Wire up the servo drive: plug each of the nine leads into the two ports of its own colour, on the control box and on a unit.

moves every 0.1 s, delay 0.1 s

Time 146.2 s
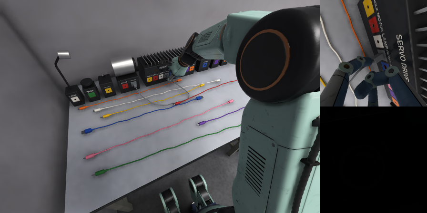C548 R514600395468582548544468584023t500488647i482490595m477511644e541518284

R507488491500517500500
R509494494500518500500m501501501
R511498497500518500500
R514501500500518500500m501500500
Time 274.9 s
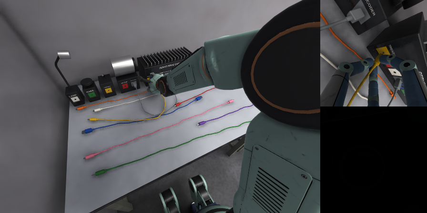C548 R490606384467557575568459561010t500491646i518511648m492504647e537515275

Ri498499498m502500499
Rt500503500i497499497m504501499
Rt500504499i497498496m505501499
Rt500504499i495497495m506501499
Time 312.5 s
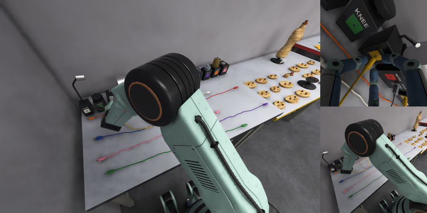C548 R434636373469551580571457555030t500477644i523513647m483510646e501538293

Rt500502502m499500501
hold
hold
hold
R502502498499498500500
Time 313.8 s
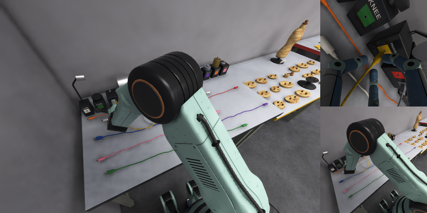C548 R436641370465554576568458561031t500479646i523513647m481511647e502538294

hold
hold
hold
Rt500513500m509495501
hold
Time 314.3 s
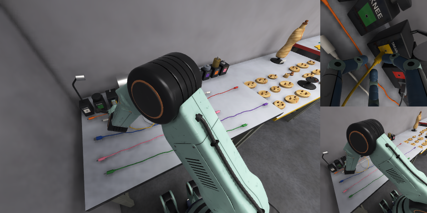C548 R436642370465554576568458561031t500479646i523514647m481511647e502538294

Rt500511500m510494500
Rm507496499
hold
Rm502499499
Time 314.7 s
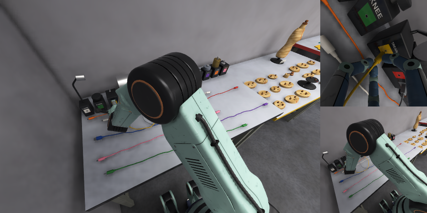C548 R436641370465554576568458561015t500492647i523514647m491505648e502538294

hold
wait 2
R500498500
R500496500
R500495500
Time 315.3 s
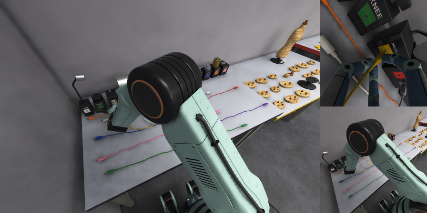C548 R436641370465554576568458561014t500492647i523514647m493504647e502538294

R499495501
R499496501
R500498500
hold
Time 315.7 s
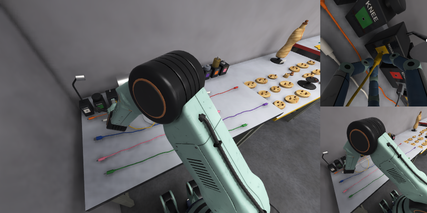C548 R436639371465555576568458561014t500492647i523514647m493504647e503537294

hold
R499500501
R499501501
R499501501
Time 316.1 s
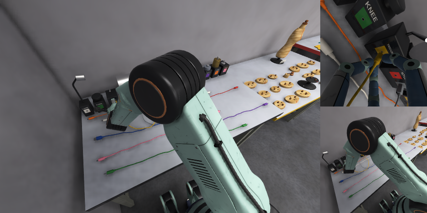C548 R436639371465554576568458561014t500492647i523514647m493504647e503537294

hold
Rt500501500
hold
hold
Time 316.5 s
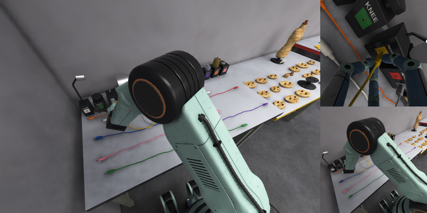C548 R435639371465554576568458561014t500492647i523514647m493504647e503537294

Ri492495500
Rt500501499
Ri493496500
Ri492496499
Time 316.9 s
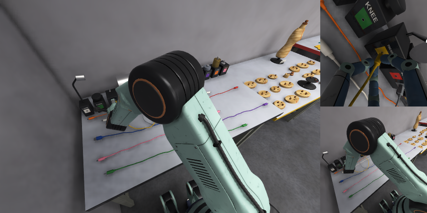C548 R435639371465554576568458561011t500492647i520511647m492505647e503537294

Ri489494497m502499499
Ri486492495m503499498
Rt500503498i485490493m504499498
Rt500504498i485489492m506500498
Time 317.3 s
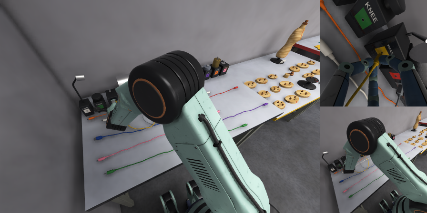C548 R435639371465554576568458561010t500491647i516510648m491503647e503537294

Rt500506497i485489491m508501497
hold
hold
Rt500504499i496497498m502501500
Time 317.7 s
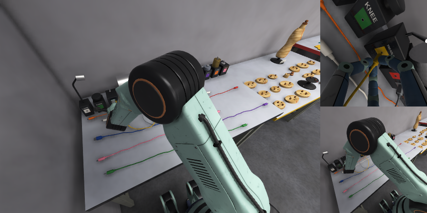C548 R435639371465554576568458561009t500490647i516510648m492503647e503537294

Rt500505499i494495497m503502500
Rt500507498i491494495m504503499
Rt500508497i488491494m506502498
Rt500508496i486489492m507501497
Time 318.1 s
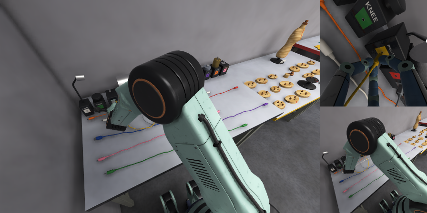C548 R435639371465554576568458561009t500491648i517510648m492505648e503537294

Rt500508495i483487490m508500496
hold
hold
hold
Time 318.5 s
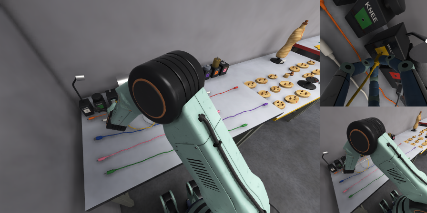C548 R435639371465554576568458561008t500492647i516510648m492505647e503537294

R500500501
R499499501
R498499502
R497499503
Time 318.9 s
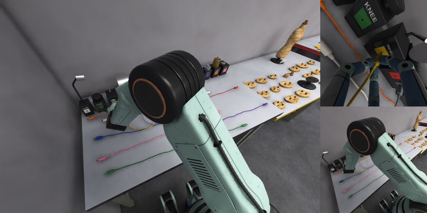C548 R435639371465554576568458561008t500492646i516510648m492505647e503537294

R498500503t500499500i495496498m501498500
Ri493494497m502496500
Ri491492496m503496500
Rt500504499i489491494m505498499
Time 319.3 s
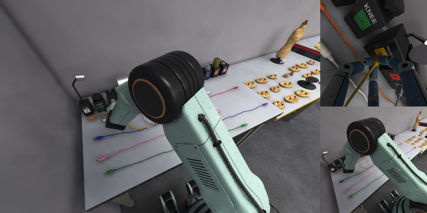C548 R435639371465555576568458561010t500490647i516510648m491503647e503537294

Rt500507498i488491493m507500498
Rt500511496i487491492m509503496
hold
R500499503t500503498i498499499m502502498
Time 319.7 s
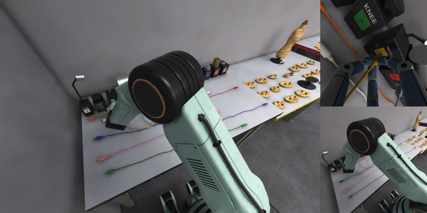C548 R435639371465555576568458561008t500490648i515508647m491502648e503537294

R500499504t500503498i497498499m503502498
R499499505t500504496i495497497m504502497
R499499505t500506496i493495497m506501497
R499500505t500508495i491494496m508501497
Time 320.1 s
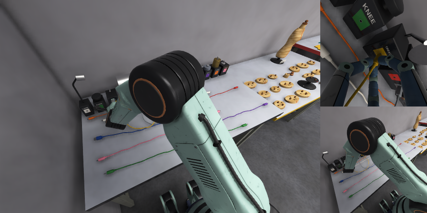C548 R435638372465555576568458561009t500490647i515509647m491504647e503537294

Rt500509496i490492496m509501498
hold
hold
R497500505
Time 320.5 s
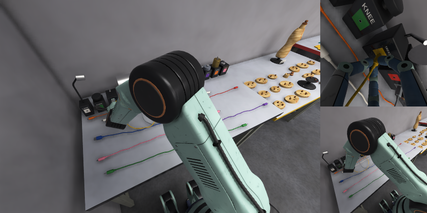C548 R435638373465555576568458561009t500491646i515509647m492505647e503537294

R496500507
R496500508t500502500i498498499m502499499
R496500509t500503501i497497499m504499499
R496500509t500505500i497496498m506499498
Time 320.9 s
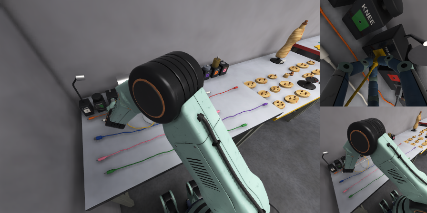C548 R434638373465555576568458561010t500489647i514509647m490503647e503538295

R497500507t500510497i497496498m510500497
Rt500512494i497496498m513499494
Rt500514492i497495499m516498493
hold
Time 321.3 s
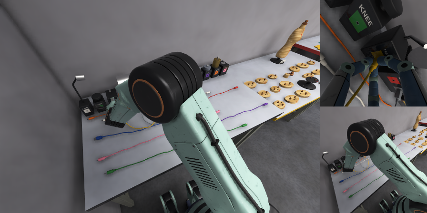C548 R434638374465555576568458561009t500490648i514508646m490506648e503538295

hold
R499500503t500502498i498499501m504496498
R499500502t500504496i497498500m505493496
R500501501t500505495i496498500m507491495
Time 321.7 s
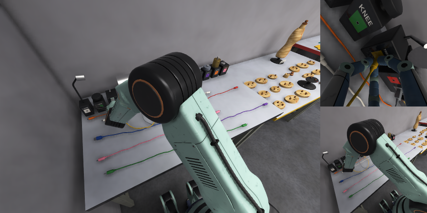C548 R434638374465554576568458561010t500489648i514508647m490506648e502538295

Rt500509494i495498500m510492493
Rt500513493i494498499m513492492
Rt500516493m515493491
hold
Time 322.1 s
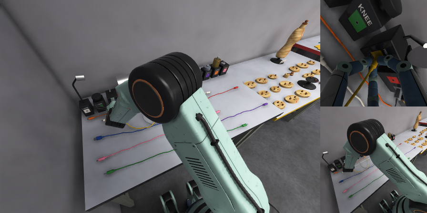C548 R434638374465554577568458560010t500489647i514508647m490504647e503538295

hold
Rt500492500i506503500m491505500
Rt500489497i510505499
Rt500489497i510505499m491504499
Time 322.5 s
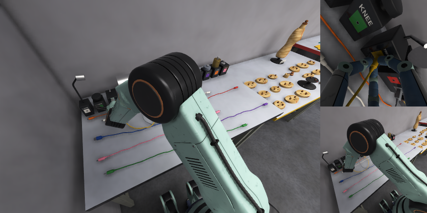C548 R434639374465554576568458561014t500487647i516510647m488506647e502538295

Rt500488498i508504500m492504500
Rt500496501i501500500m497502500
Rt500500502i498499500m500501500
Rt500503502i497498500
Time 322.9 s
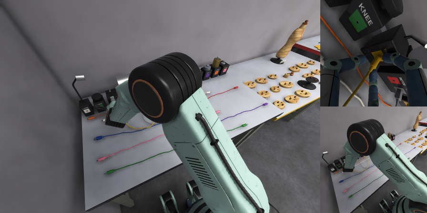C548 R434639374465554576568458561034t500475645i524514647m480511647e503538295

Rt500503501i498499500
hold
hold
R501500498
R502499497
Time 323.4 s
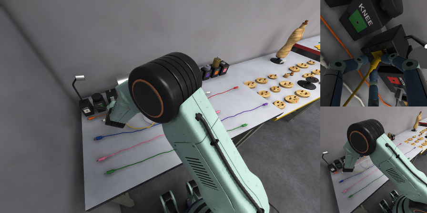C548 R434639374465554576568458561029t500479647i522512647m481510647e503538295

R503498495
R503498494
R503499494
R502500496
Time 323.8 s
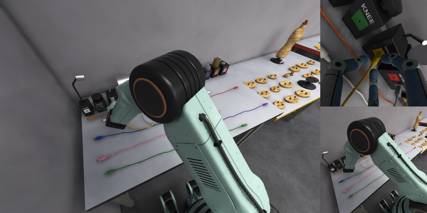C548 R435638372465554576568458561029t500479647i522512647m481510647e503537294

hold
hold
hold
Rt500513500i492495500m509495501
hold
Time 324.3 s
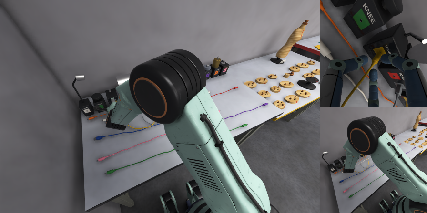C548 R436638371465554576568458561028t500479647i521512647m482510647e504537293

Ri493496500m510494500
hold
Rt500504499m504498499
Rt500505499m504498498
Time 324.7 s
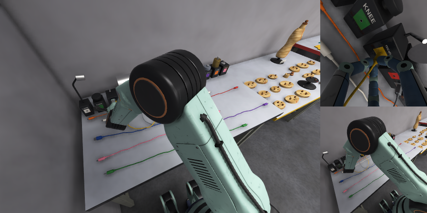C548 R436638371465555576568458561008t500491647i514508647m491505648e504537293

Rt500507498i498500499m506497496
Rt500507497i497500499m508496495
Rt500507496i496499498m509495494
Rt500506495m510493493
Rt500505495i496498498m511492493
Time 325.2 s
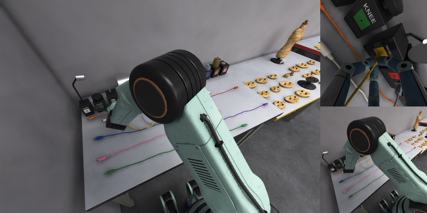C548 R436638371465555576568458561007t500493647i514509647m492506647e504537293

hold
hold
hold
hold
R501500499
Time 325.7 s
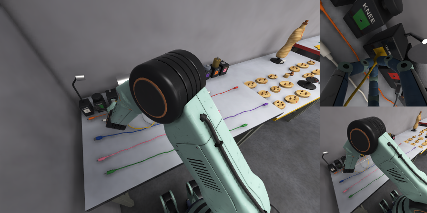C548 R436638371465554576568458561006t500491646i514508646m493504646e504537293

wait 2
R499500500
R499500501
R499500502
R498500503
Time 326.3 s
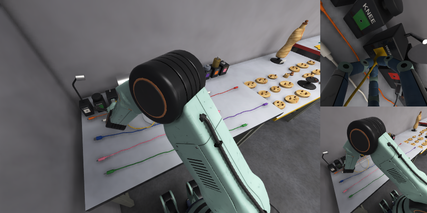C548 R435638371465554576568458561006t500491646i514508646m493504646e503537294

R498500504t500501501i500500501m501500500
R497500505t500502502
Rt500503503m503501501
R498501504t500505501i499500501m505500500
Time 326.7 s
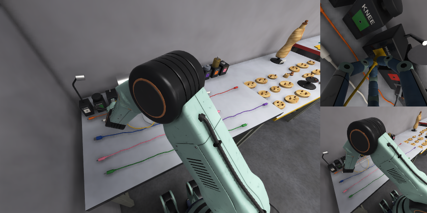C548 R435638372465555576568459561008t500490648i514508647m491504647e503537294

R499500504t500506499m507500499
Rt500506496i498499500m509499497
hold
R497499505
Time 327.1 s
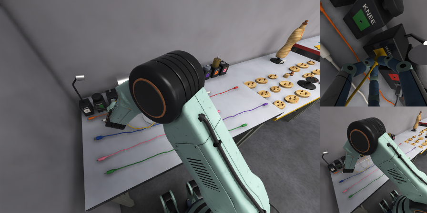C548 R435638372465555576568459561007t500492648i514509648m492506649e503537294

R496499504t500500498i499499498m501498497
R496499505t500500497i498498497m501497496
R497500506t500501496i498497496
Rt500503496m505497496
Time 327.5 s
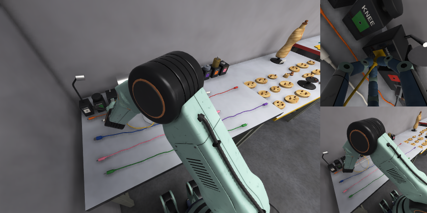C548 R434638373465555576568458561008t500490646i513508646m490504646e503537294

R498499504t500505497m508498497
Rt500508499i499498501m511500498
R498499503
hold
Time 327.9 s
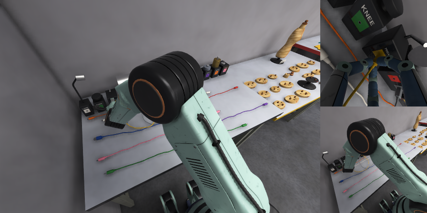C548 R434638373465555576568458561007t500491646i514508646m491504647e503538294

R497499505
R497499506t500501500i499500500m502499499
R498499508m503499498
R498499508t500502499m505499498
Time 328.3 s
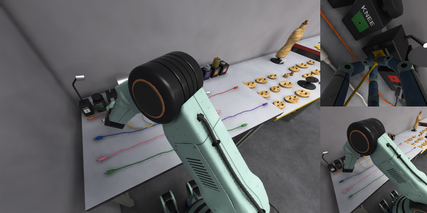C548 R434638373465555576568458561008t500491647i514508647m491504647e503538295

Rt500504498i498499501m508499497
Rt500506497m510499496
Rt500507497i498498501m512499496
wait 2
R498499504
R499499503
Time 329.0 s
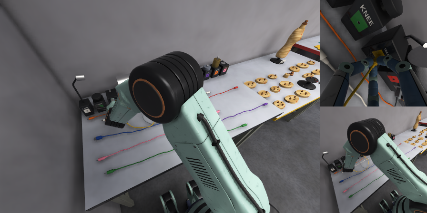C548 R434638374465555576567459561007t500491647i513508648m491504648e503538295

R499499501
R500498500
Rt500502499i499500497m502499498
Ri500500497m503499497
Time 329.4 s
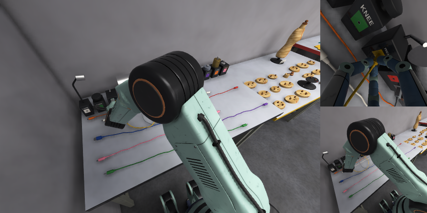C548 R434638373465555576568458561007t500491647i514508648m492505648e503537294

Rt500504498i501501497m504498496
R500499500t500506497i500500497m507498495
Rt500494498i507504499m498503497
R500499500t500490497i507504501m493505499
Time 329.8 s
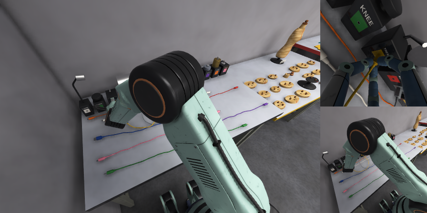C548 R434638373465555576568458561008t500491647i514508645m491505647e503537294

Rt500489496m491505499
Rt500491500i503502502m491504502
R500501500500500499500t500498502m498501502
Rt500502503m501499502
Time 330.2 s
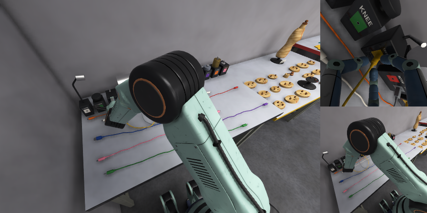C548 R434638373465554576568458561027t500480644i521512646m483510645e503537294

Rm503498500
Rt500503501
hold
Rt500501500m501500500
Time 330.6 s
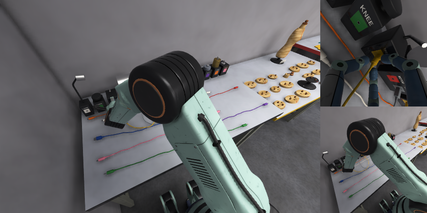C548 R434638373465555576567458561025t500482647i521513647m484508647e503537294

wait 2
R500494499
R501488498
R504480492
R507474487500501500500
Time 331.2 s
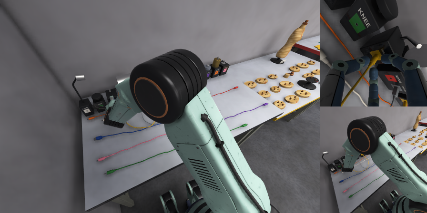C548 R435635372465555576567458561024t500483647i521513647m485509647e504536293

R509473483500504500500
R513476483500509500500
R522482490500514500500
R531487498500517500500
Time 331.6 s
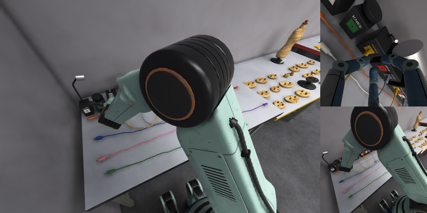C548 R439624366470554579571458556024t500483647i521513647m485509647e510528286

R541490506500518500500
R547492511500518500500
R548494512500517500500
R545495512500516499500
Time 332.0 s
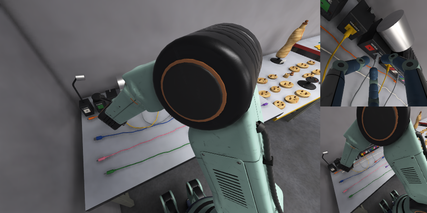C548 R457619368491554583584459536024t500483647i521513647m485509647e515524283

R546496514500516499500
R547497516500516500500
R548498516500517500500
R547498515500518500500
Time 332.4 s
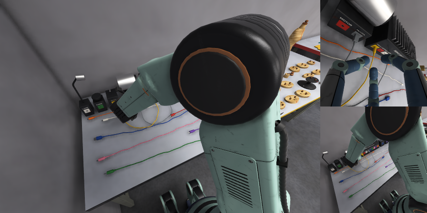C548 R477617374510555583590459516024t500483647i521513647m485509647e520522284

R545499514500518499500
R543501514500518499500
R544503515500519500500
R545504516500519500500
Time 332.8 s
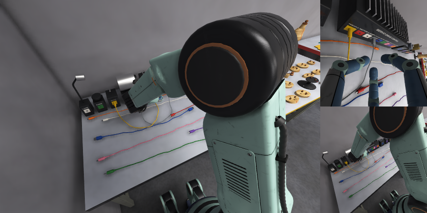C548 R498617380532555577591458492024t500483647i521513647m485509647e522523287

R543505515500518499500
R543504514500519499500
R542505515500519500500
R543506517500519500500
